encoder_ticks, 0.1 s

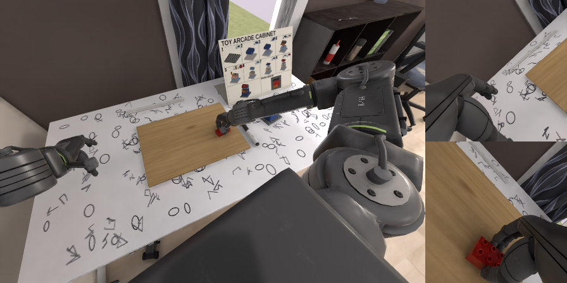R joints 86 73 -120 115 31 -43 77, 470 -327 737, -1 0 -100, 100 -5 -1, 26, tips 13 20 104, 20 58 106, 6 58 105, -8 34 49, -18 33 45. L joints 108 50 -116 133 41 -65 90, 478 122 904, 17 -3 -99, -97 17 -17, 81, tips 12 8 104, 20 -86 105, 5 -87 105, -9 -34 55, -18 -33 50. Torso joints 629. Base. Head -33 55. Camera 114 -40 1288, 48 -32 -82, -55 -84 0
3032,2882,678,3360,2399,1562,2922,26,13,20,104,20,58,106,6,58,105,-8,34,49,-18,33,45,3278,2615,730,3567,2512,1307,3071,81,12,8,104,20,-86,105,5,-87,105,-9,-34,55,-18,-33,50,629,0,0,2048,1671,2669

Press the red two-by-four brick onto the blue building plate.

3046,2892,681,3372,2419,1552,2903,11,16,48,93,18,41,100,5,43,99,-8,35,48,-18,34,43,3278,2615,730,3567,2512,1307,3071,81,13,8,104,20,-85,105,5,-87,105,-9,-34,55,-18,-33,50,629,0,0,2048,1671,2669
